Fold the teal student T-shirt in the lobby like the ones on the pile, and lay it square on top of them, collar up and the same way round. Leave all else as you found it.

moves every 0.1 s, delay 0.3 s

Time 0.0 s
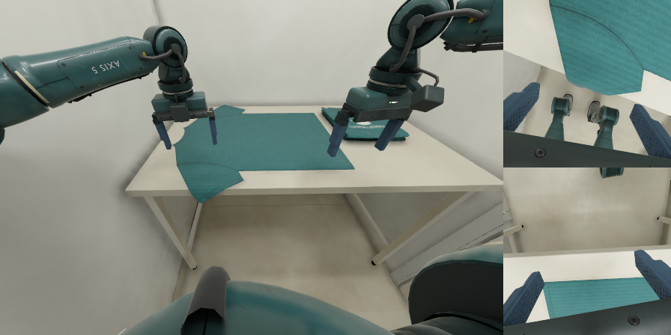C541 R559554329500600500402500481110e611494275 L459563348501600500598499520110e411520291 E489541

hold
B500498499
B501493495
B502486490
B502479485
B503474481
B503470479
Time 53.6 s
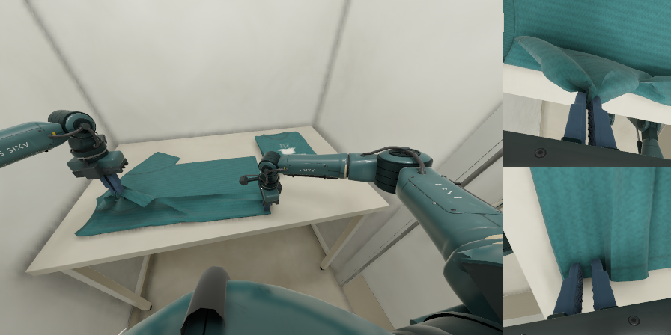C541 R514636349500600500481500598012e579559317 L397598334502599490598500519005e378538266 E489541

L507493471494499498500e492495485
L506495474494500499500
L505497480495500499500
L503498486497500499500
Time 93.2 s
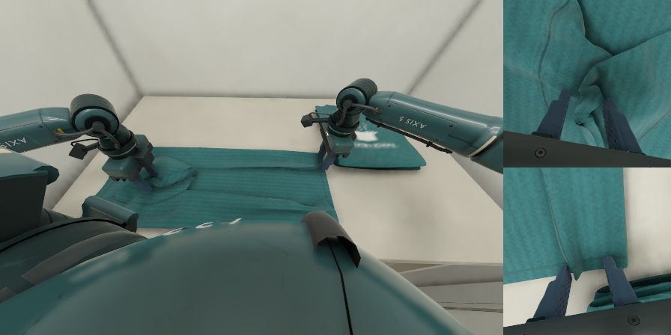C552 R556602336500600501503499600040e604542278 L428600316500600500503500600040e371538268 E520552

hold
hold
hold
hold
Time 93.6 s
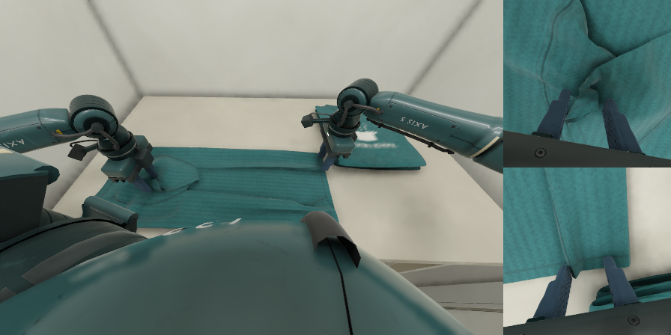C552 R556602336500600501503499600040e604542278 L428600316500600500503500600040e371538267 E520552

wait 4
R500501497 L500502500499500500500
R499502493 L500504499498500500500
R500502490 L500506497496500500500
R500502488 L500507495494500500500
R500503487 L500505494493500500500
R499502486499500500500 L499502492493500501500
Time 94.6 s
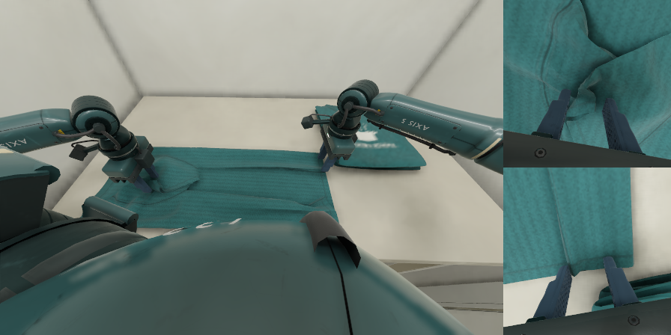C552 R556602334500600501503499600040e605542277 L428601316500600498503502600040e371538268 E520552

R499501487 L499500488493500501500
R500501487 L500499483493500500500
R500501487 L500499480493500500500
R500501487 L499499478493500500500
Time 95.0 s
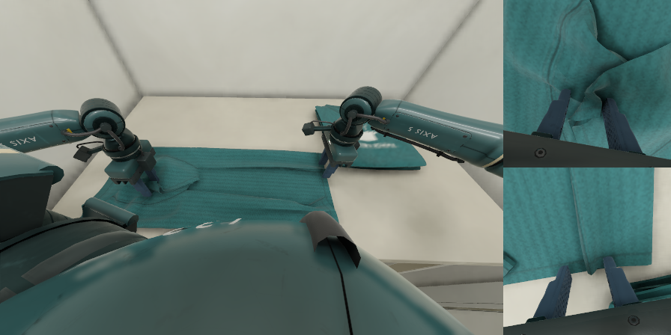C552 R555603328500600500503500600040e608542274 L428603312499599487502513599040e372537271 E520552

R500501488 L499499479493500500500
R499500488 L499498481492500500500
R499500487 L499498485492500501500
R500500487 L500497489493500500500
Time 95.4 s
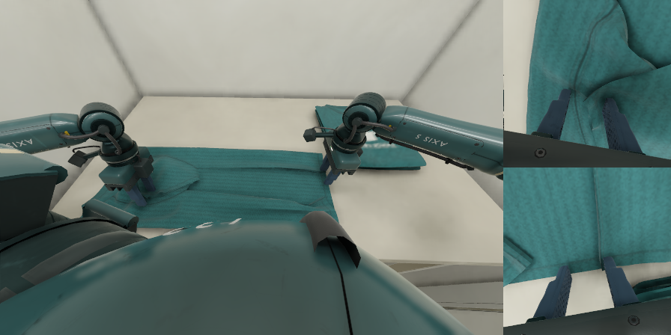C552 R555604323500600500503500600040e610543272 L428603305499598478502522598040e371537269 E520552

R500497487500504500500 L501494495
R499492486500508500500 L502491499500500500500
R498486486500509500500 L505486501
R498481485500510500500 L506482502501500500500
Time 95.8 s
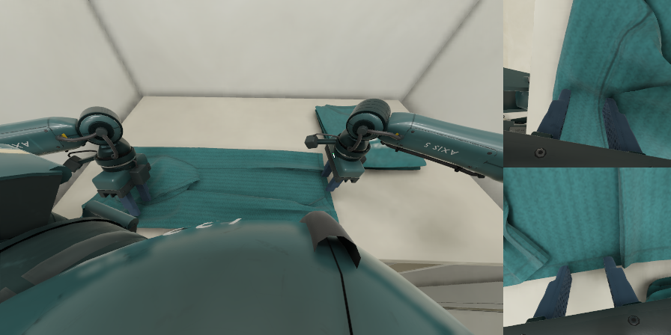C552 R555604318500600500503500600040e613543270 L427602298499595467502533595040e371537268 E520552

R498476485500510500500 L508477504501501500500
R497474486500509500500 L509475506501500500500
R497477488499508500500 L508479506501500500500
R498483491499506500500 L505485505
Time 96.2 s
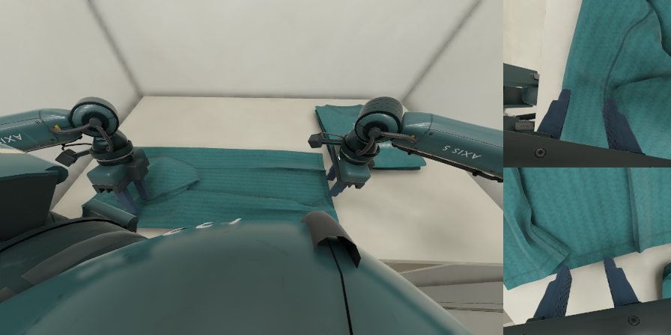C552 R555597311500600500518500598040e616539266 L430595298499595468502532595040e372537270 E520552

R500491495 L503492503
R500497499 L501497502
hold
hold
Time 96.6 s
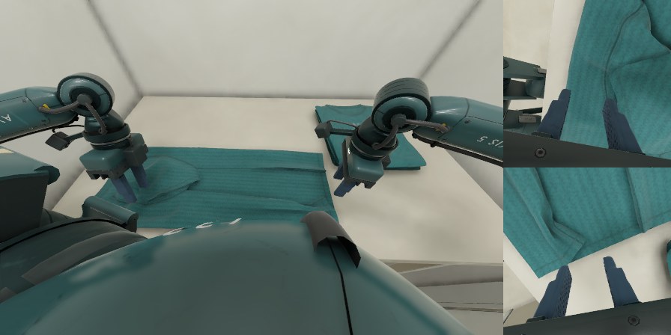C552 R553588306500600500528500596040e617536265 L433587301499595469503531595040e372537274 E520552

R500501499500502500503 L505500504501498501503
R500501497500504500500 L511499508502495501500
R500501495500507500500 L518499514502491502500
R499500493500509500500 L524499519503489503500
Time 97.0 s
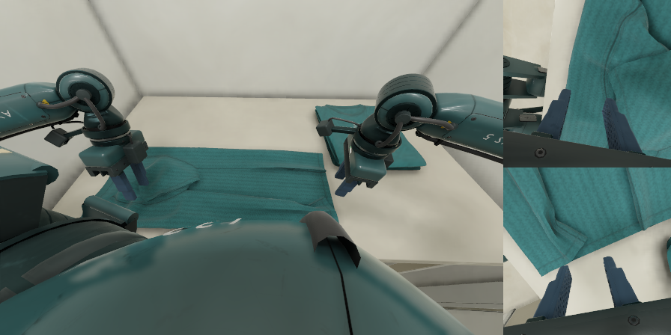C552 R553588306500600500529500596040e617536266 L433586301499595469502531595041e373537275 E520552

R499501493500511500500 L529499522504487503500
R499501493500512500500 L531498522504486502500
R499502492500512500500e501500500 L532499522504486502500e520493536
R499502492500512500500e503498497 L533499522504486503500e523491536
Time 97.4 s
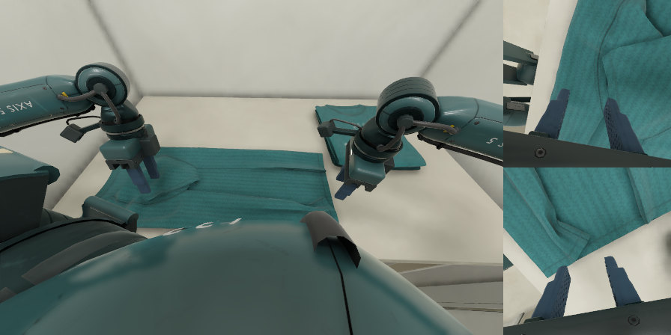C552 R553588304500600500537500593043e617536265 L440586307500596472491527596043e376536284 E520552

R499502493500512501500 L534499521504486503500
R499502493500512501500 L534499519504486503500
R499502493500512500500 L534500518504486502500
R499502494500511500500 L534500517504486502500
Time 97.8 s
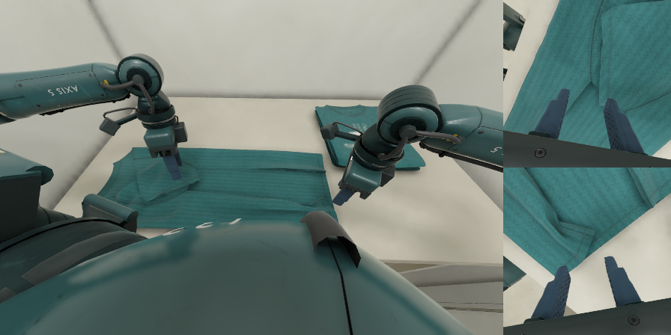C552 R553589300500600500556500583043e619536263 L456585318501598479467520592043e387533304 E520552

R499502494500511500500 L535500516505486503500
R499502494500512500500 L536500515505486503500
R499503494500512500500 L536500513504486502500
R498503495500512500500 L536500512504486502500e535493520
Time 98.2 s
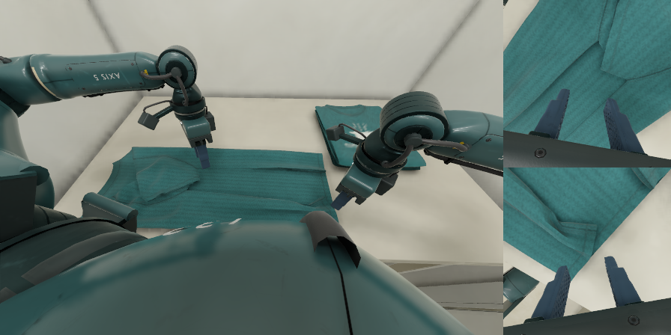C552 R552590298500600500569500572043e619537262 L471585326501599484447514584043e400530317 E520552

R499503495499512500500 L536501511503486502500e536493518
R499503495499512500500 L537502510503486501500e534494515
R499503496500512500500 L539503509503486500500
R498503496500511500500 L539503509502486500500
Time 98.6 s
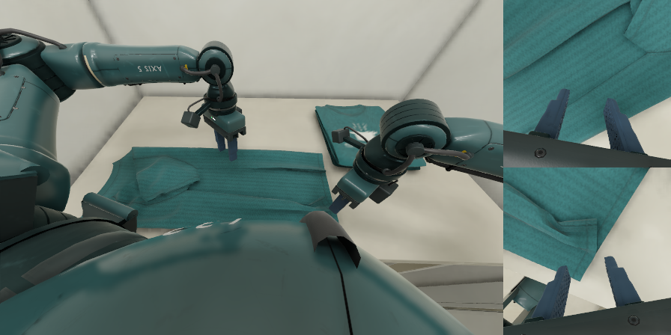C552 R552591295500600500580500560043e620537262 L485585331499599489432507573043e411529324 E520552

R498503496500511500500 L540505509502486500500
R498503496500512500500 L541506509502486500500
R499504497500512500500 L541507508502486500500
R499504497500512500500 L541508507503486500500
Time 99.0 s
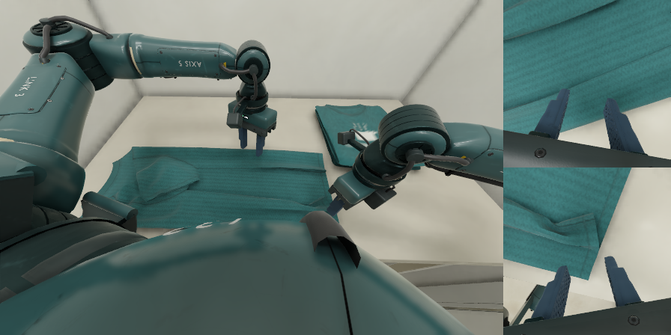C552 R551592294500600500590500545043e620538262 L502586335500600492418504557043e427527331 E520552

R499504497500512500500 L542509506503486500500
R499505497500512500500 L543509506503486500500
R498505497500511500500 L543510505502486500500
R498505497500511500500 L543511504502486500500
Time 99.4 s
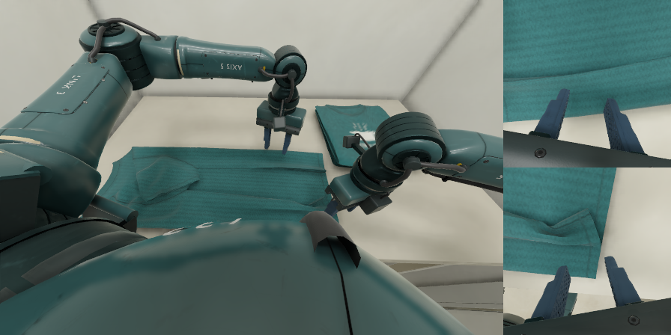C552 R551594292500600500597500525043e620539262 L522590339500600496407502536043e450528334 E520552

R498505498500511501500e499500500 L542510503502487500500
R499504498500510501500 L539509502502488500500
R500503499500508500500 L530508502502491500500
R499503499500506500500 L520506501502494500500
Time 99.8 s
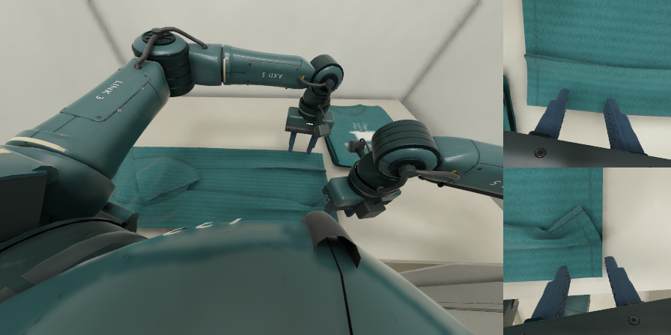C552 R550596290500600500600500508043e619540262 L541594341500600498401500515043e469531331 E520552

R499501500 L510502501
hold
hold
hold
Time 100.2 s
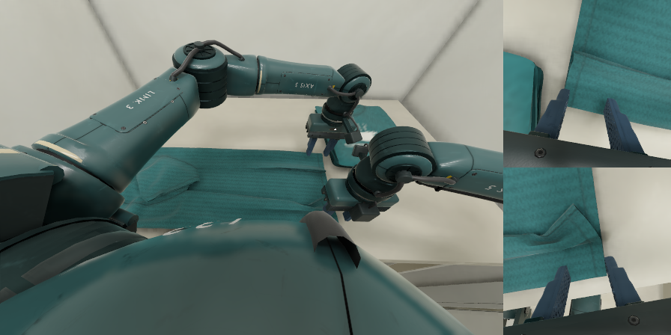C552 R549598290499600500600501497043e619541262 L553598341499600500400499503043e480533327 E520552

R500505500 L499505500
R499510499 L499510500
R498513499 L499513500
R498514500500500499500 L499513500
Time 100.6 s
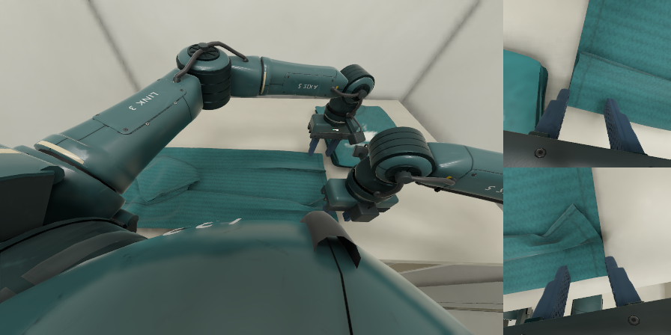C552 R549598290499600500600501497043e619541262 L553598341500600501400500503043e480534327 E520552

R499513499 L499513499
R499511499 L498511499
L499507500
R500502500
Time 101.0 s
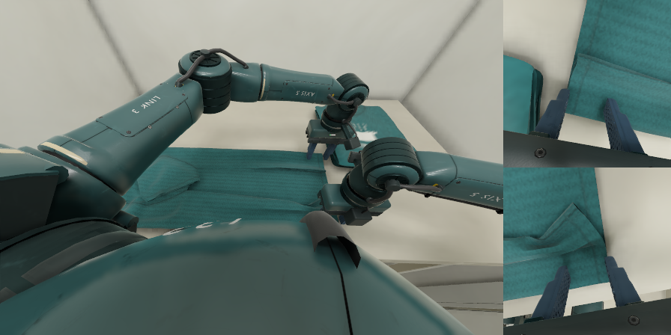C552 R549603290500600500600500497043e619544262 L552603341500600500400500503043e480536327 E520552

L500500500499500500497
L500499500499500500496
L500500500500500500490
L500500500500500500503
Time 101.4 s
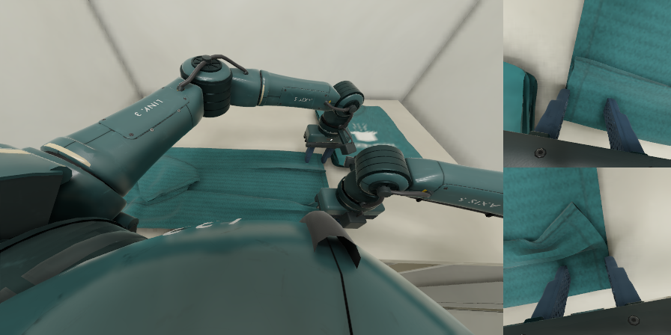C552 R549606290500600500600500497043e618545262 L552606341500600500400500503043e479538327 E520552

hold
hold
hold
hold
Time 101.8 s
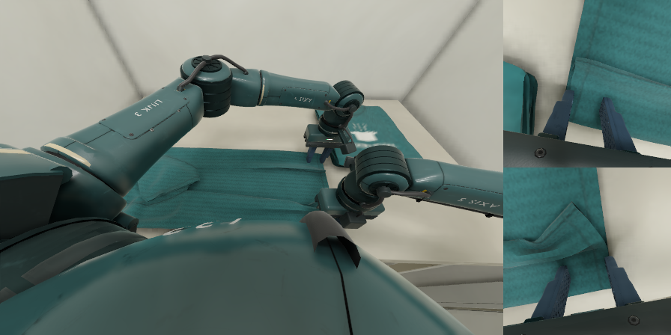C552 R549606290500600500600500497043e618545262 L552606341500600500400500503039e479538327 E520552

R500501500 L500502500
R500503500 L500503500
R500504500 L500504500
R500503500501500500497 L500504500
R500503500501500500509 L500504500
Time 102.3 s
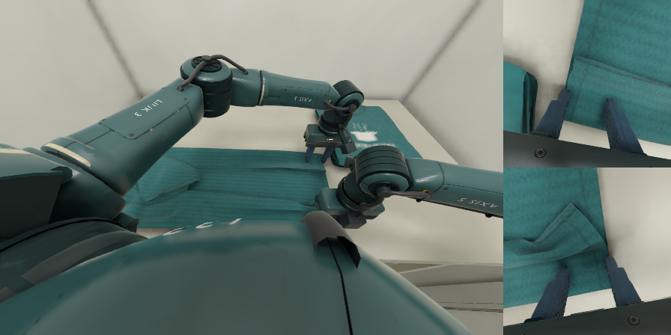C552 R549606290500600500600500497043e618546262 L552606341500600500400500503042e480538327 E520552

R500503500500500500490 L500505500
R500503500
R500503500499500500503 L500504500500500500500
hold
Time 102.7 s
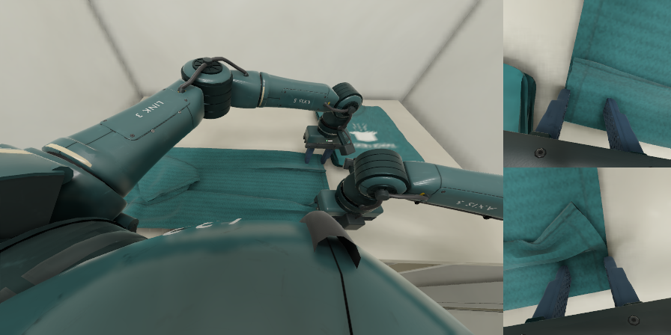C552 R549607290500600501600500497042e619546262 L552607341500600500400500503042e480539327 E520552

hold
hold
hold
hold
